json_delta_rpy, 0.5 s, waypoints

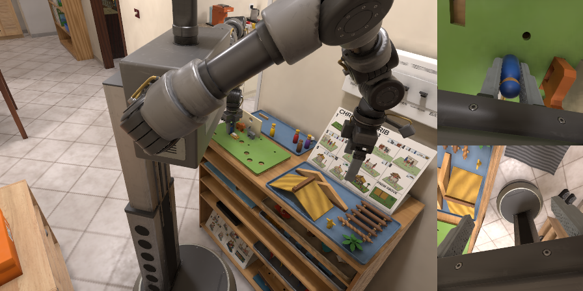R 517 -60 410, 0 0 -100, -11 -99 0, 110. L 93 553 43, -1 0 -100, 63 78 -1, 23. Base. Camera 295 -686 862, -17 79 -59, 97 24 4

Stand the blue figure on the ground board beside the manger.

{"right": {"position": {"x": 0.1, "y": 0.7, "z": -0.6}, "rotation": {"roll": -0.1, "pitch": -0.1, "yaw": 0.0}}, "left": {"position": {"x": 0.1, "y": 0.0, "z": 0.2}, "rotation": {"roll": -0.2, "pitch": 0.0, "yaw": 0.0}, "grip": 0.30}}
